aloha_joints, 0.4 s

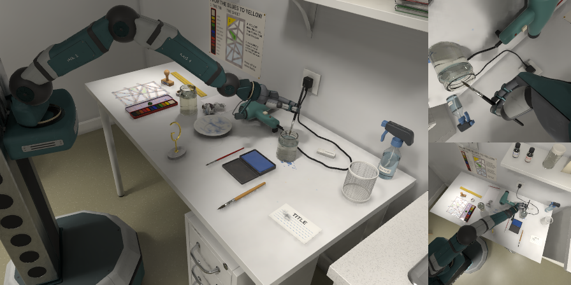R joints 14 53 76 -21 -105, 839 -232 170, 64 -76 -10, 68 63 -38, 3, tips 15 37 124, 24 54 126, 7 55 125. Torso joints 528. Base. Camera 255 -1044 717, 28 76 -58, 94 -34 1
[0.245, 0.926, 1.332, -0.373, -1.834, 0.03, 0.015, 0.037, 0.124, 0.024, 0.054, 0.126, 0.007, 0.055, 0.125, 0.528, 0.000, 0.000, 0.000]

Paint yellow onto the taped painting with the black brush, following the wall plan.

[0.204, 0.788, 1.428, -0.328, -1.853, 0.00, 0.017, 0.052, 0.119, 0.022, 0.047, 0.122, 0.006, 0.048, 0.122, 0.528, 0.000, 0.000, 0.000]
